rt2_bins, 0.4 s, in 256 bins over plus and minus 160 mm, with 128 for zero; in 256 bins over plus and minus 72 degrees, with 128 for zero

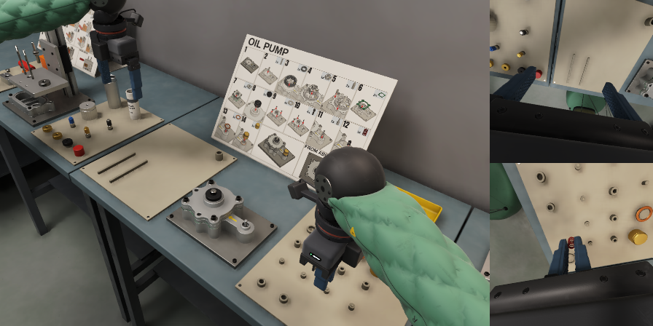R 630 -252 868, 0 0 -100, 100 0 0, 11. L 699 360 982, -1 0 -100, 0 -100 0, 110. Base. Camera 251 -381 1388, 62 50 -61, 64 -77 3

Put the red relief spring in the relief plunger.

0 138 179 133 128 128 128 233 128 128 128 128 128 128 0 128 128 128
